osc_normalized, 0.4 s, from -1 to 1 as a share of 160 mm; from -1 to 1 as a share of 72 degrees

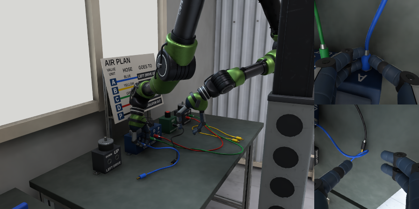R 257 -74 152, 25 20 -95, -86 -40 -31, 45, tips 0 -32 146, 12 31 147, -12 30 146. L 467 -42 54, -5 -24 -97, 10 96 -25, 6, tips 0 11 144, 12 -11 147, -12 -13 146. Base. Camera -152 847 516, 50 -83 -25, -86 -51 -2

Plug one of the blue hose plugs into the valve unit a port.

[0.009, 0.000, -0.002, 0.000, 0.000, 0.000, 0.29, 0.000, 0.000, 0.000, 0.000, 0.000, 0.000, 0.000, 0.000, 0.000, -0.040, 0.001, -0.011, 0.000, 0.002, 0.000, 1.00, 0.000, 0.000, 0.000, 0.000, 0.000, 0.000, 0.000, 0.000, 0.000, 0.005, 0.000, 0.000]
